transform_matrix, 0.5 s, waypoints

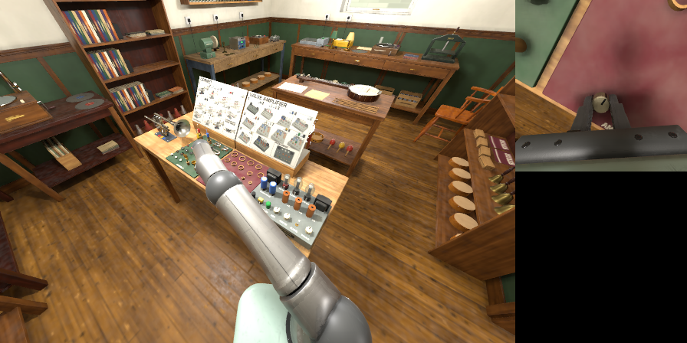R 607 452 28, 7 1 -100, 11 -99 0, 25. Head 5 46. Camera 13 156 718, 70 6 -72, 8 -100 0
matrix: 0.992 0.105 0.072 0.607 0.105 -0.994 0.010 0.452 0.073 -0.002 -0.997 0.028; gripper: 0.025
head: 0.079 0.799

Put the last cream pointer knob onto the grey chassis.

matrix: 0.992 0.105 0.072 0.595 0.104 -0.994 0.010 0.431 0.073 -0.002 -0.997 0.070; gripper: 0.017
head: 0.077 0.799
